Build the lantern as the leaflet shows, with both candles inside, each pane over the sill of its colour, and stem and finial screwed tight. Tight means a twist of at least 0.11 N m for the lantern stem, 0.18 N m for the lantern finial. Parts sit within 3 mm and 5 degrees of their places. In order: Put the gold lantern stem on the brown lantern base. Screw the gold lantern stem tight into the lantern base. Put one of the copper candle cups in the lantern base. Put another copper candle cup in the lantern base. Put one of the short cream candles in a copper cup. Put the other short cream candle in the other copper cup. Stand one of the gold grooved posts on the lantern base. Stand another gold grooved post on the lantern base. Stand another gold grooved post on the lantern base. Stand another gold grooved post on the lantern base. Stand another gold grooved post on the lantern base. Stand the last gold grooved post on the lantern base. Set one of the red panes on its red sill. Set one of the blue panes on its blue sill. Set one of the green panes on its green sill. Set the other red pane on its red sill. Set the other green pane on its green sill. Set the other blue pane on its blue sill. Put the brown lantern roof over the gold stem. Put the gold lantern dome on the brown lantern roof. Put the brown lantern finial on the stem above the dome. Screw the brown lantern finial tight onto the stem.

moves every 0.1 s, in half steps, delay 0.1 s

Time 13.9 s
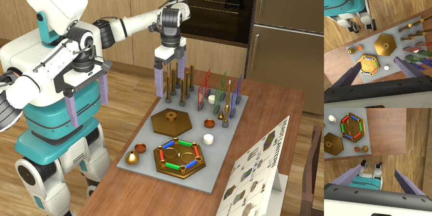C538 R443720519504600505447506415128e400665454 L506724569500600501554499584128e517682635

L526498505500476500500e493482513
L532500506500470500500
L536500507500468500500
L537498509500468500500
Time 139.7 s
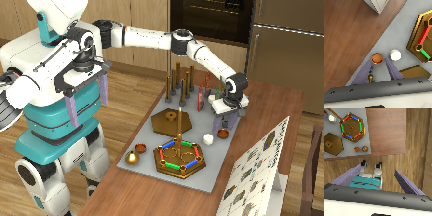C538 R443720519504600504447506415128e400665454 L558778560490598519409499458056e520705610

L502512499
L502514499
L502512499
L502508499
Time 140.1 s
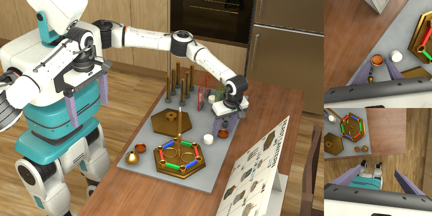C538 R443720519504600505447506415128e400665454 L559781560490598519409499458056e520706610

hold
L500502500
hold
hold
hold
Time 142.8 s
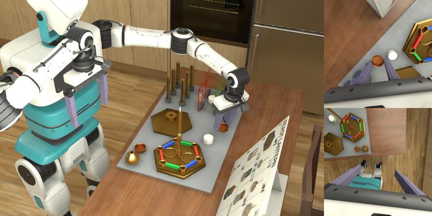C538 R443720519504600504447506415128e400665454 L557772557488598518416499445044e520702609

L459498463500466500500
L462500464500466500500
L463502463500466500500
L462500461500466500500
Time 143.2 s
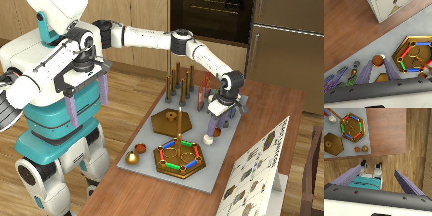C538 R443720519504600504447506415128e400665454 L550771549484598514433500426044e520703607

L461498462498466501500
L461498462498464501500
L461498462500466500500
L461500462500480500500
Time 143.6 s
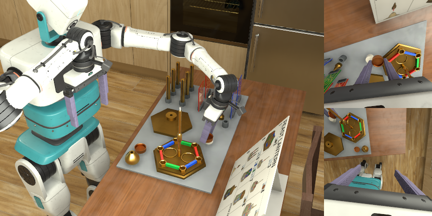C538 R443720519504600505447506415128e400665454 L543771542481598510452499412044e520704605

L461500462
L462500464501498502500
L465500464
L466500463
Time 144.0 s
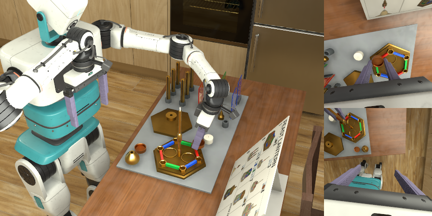C538 R443720519504600504447506415128e400665454 L535771534480598507464500407044e519705601

L468500462
L473504468
L479508476
L489510486
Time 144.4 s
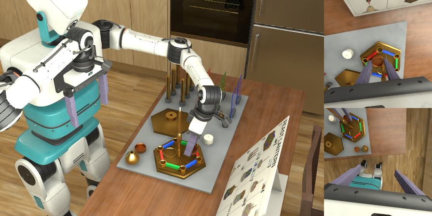C538 R443720519504600504447506415128e400665454 L527771525479598508464500407044e517705595

L496510495497500500500
L500506500
L501502502500500500500
hold
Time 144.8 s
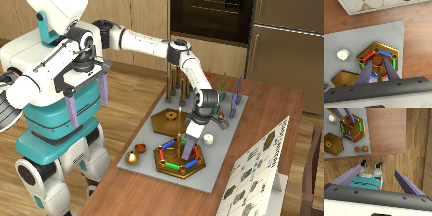C538 R443720519504600504447506415128e400665454 L526773524480598507464499407044e517706594

hold
hold
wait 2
L500500497
L500502497
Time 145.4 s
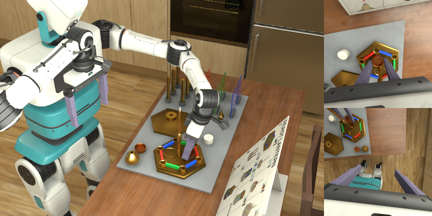C538 R443720519504600505447506415128e400665454 L526773524479598507464500407044e517706594

L500504500
L500506500
L500506500
L499508498
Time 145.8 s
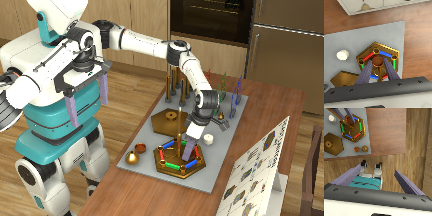C538 R443720519504600504447506415128e400665454 L526774523479598507464500407044e516706593

L499508498
L502506499
L502506499
L500506500
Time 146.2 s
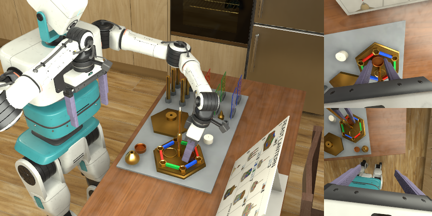C538 R443720519504600504447506415128e400665454 L526776523479598508464500407044e516707593

L500506500
L500506500
L500508500
L500500500
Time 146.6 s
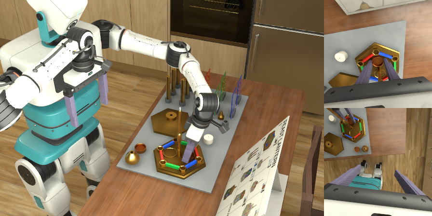C538 R443720519504600504447506415128e400665454 L526777523480598507464500407044e516708593

L502498499
hold
hold
hold
hold
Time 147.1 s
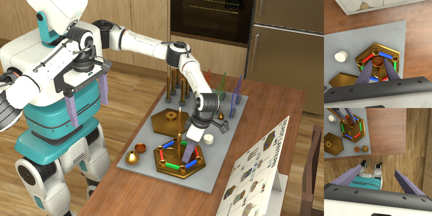C538 R443720519504600505447506415128e400665454 L526776523479598507464500407044e516708593

hold
hold
L500502500
hold
L500504500
hold
hold
L500506500
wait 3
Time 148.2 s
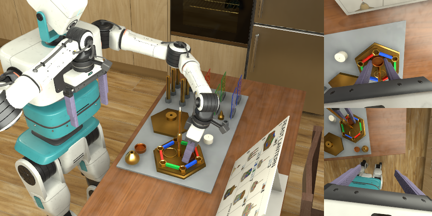C538 R443720519504600504447506415128e400665454 L526777523480598507464499407044e516708593

hold
hold
L500502500500500500514
L498500501500500500506
hold
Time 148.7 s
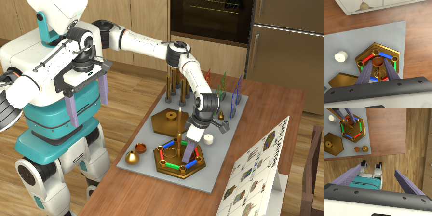C538 R443720519504600504447506415128e400665454 L526777523480598507464499407048e516708593

L501500502500500500496
hold
L500500500
hold
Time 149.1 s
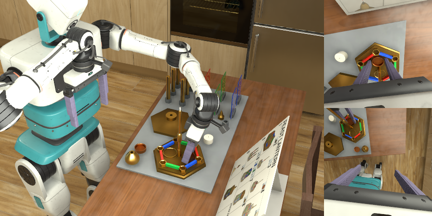C538 R443720519504600505447506415128e400665454 L526777523480598507464499407050e516708593

L500500500500500500496
hold
L500500500
L500500500500500500506
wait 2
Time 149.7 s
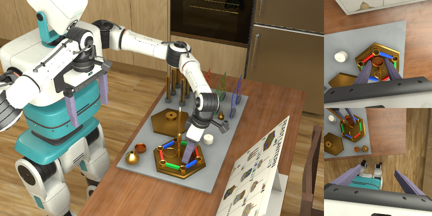C538 R443720519504600504447506415128e400665454 L526777523480598507464499407050e516708593

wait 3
R498500497 L498496501
R494500492 L498492501
R486500485 L500484500
R480500477 L500476500
R475500471 L500468500
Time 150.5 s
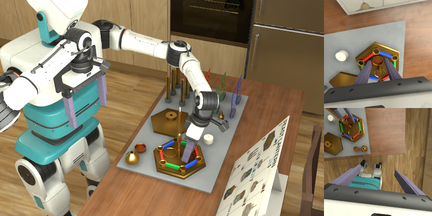C538 R441720517504600504447506415128e398666453 L526775523480598507464499407050e516707594

R470500465 L500464500
R468500462 L498462494502506499500
R468500462 L496464488503514500500
R467500460 L491472479501522502500
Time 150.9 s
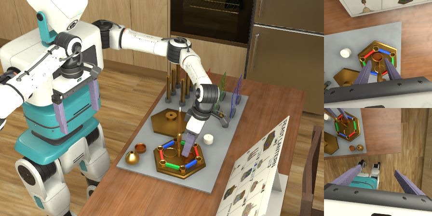C538 R435720510505600505447506415128e389669449 L526767523480598508463500407050e517703593

R467500460 L488482474500530500500
R467500460 L486490468500532500500
R467500460 L486494465500532500500
R467500457 L483498468500534500500
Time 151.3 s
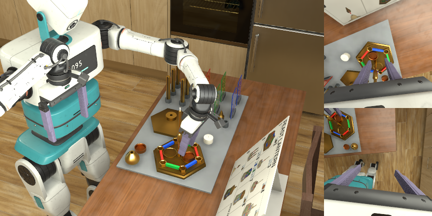C538 R429720502505600505447507415128e378674446 L523763518481598511447500415050e513700584

R468500459 L478500472500534500506
R467500460 L471500479499534498500
R468500462 L464498490499532498500
R469500463 L462498499500532500500
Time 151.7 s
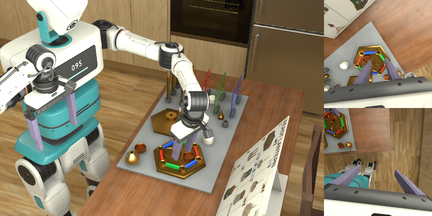C538 R421720493505600505447507415128e366679444 L517762511484597516427500432050e509699576

R471500462 L462500504500534500500
R474502467e459510506 L462500507498534501500e504492505
R480502475 L462500509500532503500e503484508
R486500485e475500507 L463500514501532502500
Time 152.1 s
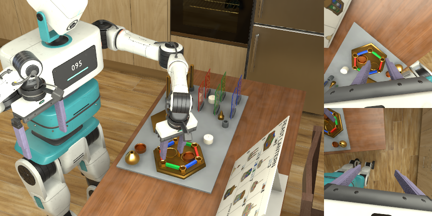C538 R414720484504600505447507415128e356683445 L506762511490598519410500456056e509698577

R491500492 L465504514500532500500
L467502516500532500500
R499500498 L467502520501532502500e505486509
L471502525501534502500e506476511
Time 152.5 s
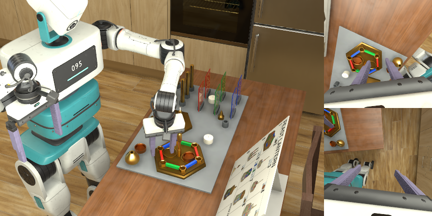C538 R412720482504600505447506415128e353683446 L497762514495598521402500479056e510697578

R500500500 L474502528500534500500
L475502530500532500500
L477502533501532502500
L479502532501532502500
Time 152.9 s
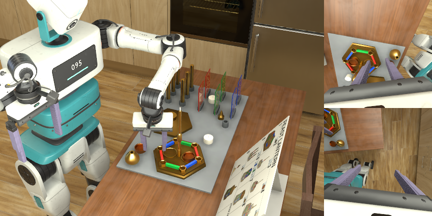C538 R412720482504600505447506415128e352683446 L490763520501598521400500505056e512694582

L479504532501532502500
L479504532501534502500
L479504532501534502500
L478504530500532500500
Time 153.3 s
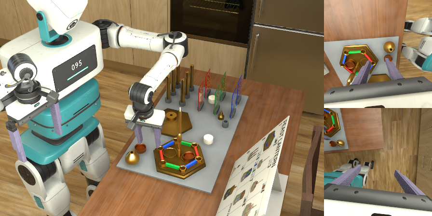C538 R412720482504600505447506415128e352683446 L485764527505598521404500527056e514694586

L476504528500532500500
L476508528501532502500
L479512529501532502500
L482520526500524500500
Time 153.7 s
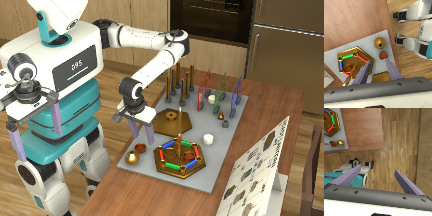C538 R412720482504600505447506415128e352683446 L479765536511598518415499553056e515694589

L484528522500516500500
L491532515
L495534509
L498532507
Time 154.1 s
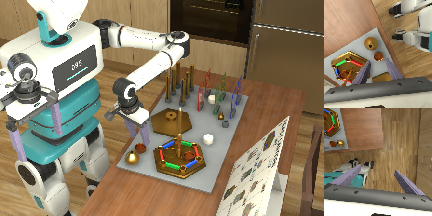C538 R412720482504600505447506415128e352683446 L475770541514598517423500564056e516696590

L498526507
L498518504
L498510501
L500504500
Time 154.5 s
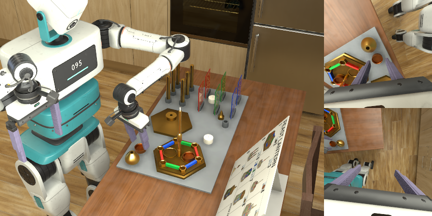C538 R412720482504600504447506415128e352683446 L475776542513598517423499564056e516700591

hold
hold
L500502500
L502506499
L503512500
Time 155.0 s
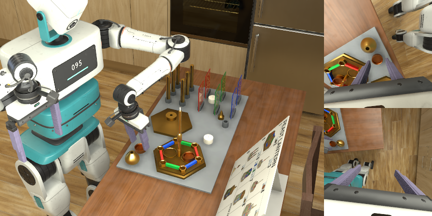C538 R412720482504600504447506415128e352683446 L475777542513598517423499564056e516700591

L503516500
L503516500
L503516500
L503512500
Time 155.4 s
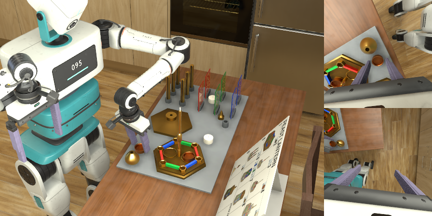C538 R412720482504600504447506415128e352683446 L475780543513598517423499564056e516702591

L503506500
L500502500
hold
hold
hold
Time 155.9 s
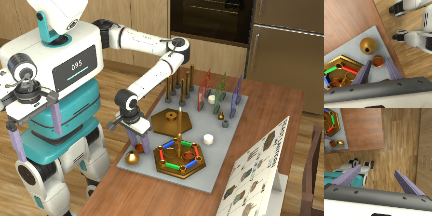C538 R412720482504600504447506415128e352683446 L476782543513598517423499564056e516703591

L500500500500500500496
hold
hold
L500500500500500500496
hold
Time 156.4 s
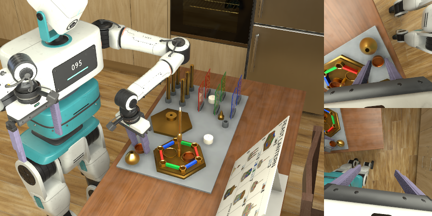C538 R412720482504600504447506415128e352683446 L476782543513598517423499564048e516703591

L500500500500500500496
hold
L500500500500500500496
hold
hold
L500500500500500500506
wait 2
L500498500
L501494502
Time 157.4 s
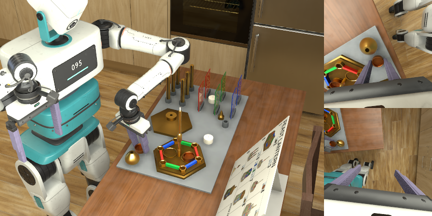C538 R412720482504600504447506415128e352683446 L476782543513598517423499564044e516703591

L501490502
L500486500
L499480498
L499476498
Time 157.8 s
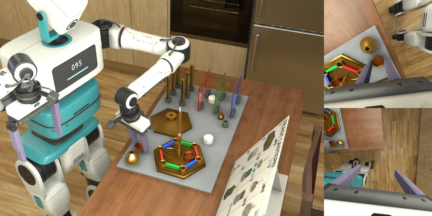C538 R412720482504600504447506415128e352683446 L476780543513598517423499564044e516702591

L500476500
L500478500500502500500e502480499
L503476498500514500500
L508478497503524500500
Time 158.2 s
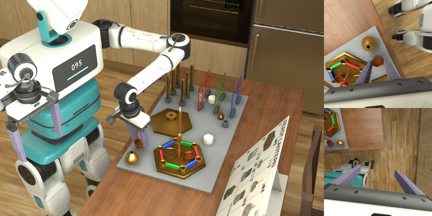C538 R412720482504600504447506415128e352683446 L476775543513598516424500564044e516698592

L514482495502530499500
L519488493500532500500
L522494493500534500500
L525498493500534500500
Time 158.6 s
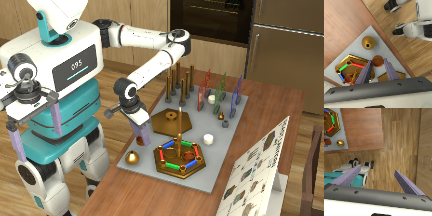C538 R412720482504600505447506415128e352683446 L478771542517598514439499579044e517695593

L527500492500534500500
L525498493500534500500
L524498492500534500500
L523498490500534500500
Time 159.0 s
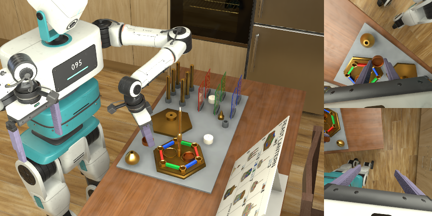C538 R412720482504600505447506415128e352683446 L484770542520598509462499593044e518694596

L524500492500534500500
L525502490498532501500
L523502490498534501500
L523500490499534498500
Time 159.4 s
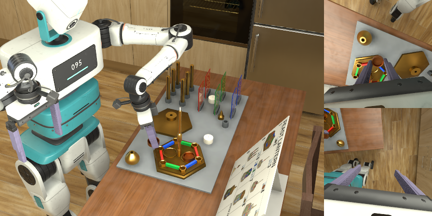C538 R412720482504600505447506415128e352683446 L489770541521598504487499599044e519694601

L523498490499534498500
L521498491500534500500
L524500492500534500500
L523502490500532500500
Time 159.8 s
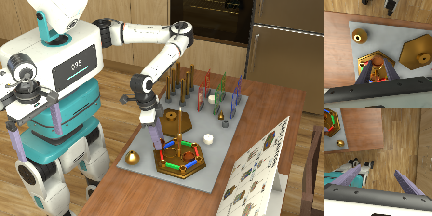C538 R412720482504600505447506415128e352683446 L495770540521598497514500599044e520693605

L523502490500526500500
L523502490500520500500
L522502493500512500500
L519502493
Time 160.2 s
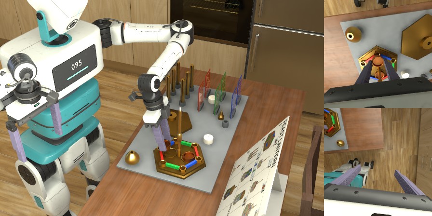C538 R412720482504600505447506415128e352683446 L501771539520598493534499594044e520694609

L515506493
L509510495
L505508496
L500504497
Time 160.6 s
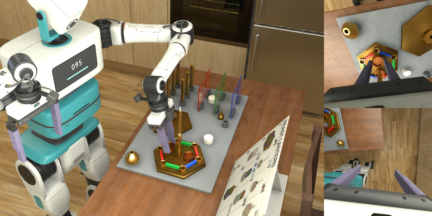C538 R412720482504600505447506415128e352683446 L504772537520598493536499593044e520695609

hold
L500500500
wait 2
L500500500
hold
L500502500
L503502500
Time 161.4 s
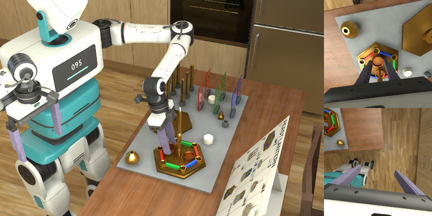C538 R412720482504600504447506415128e352683446 L505773537520598493536500593044e520695609

L503504500
L502504499
L502506499
L502506499
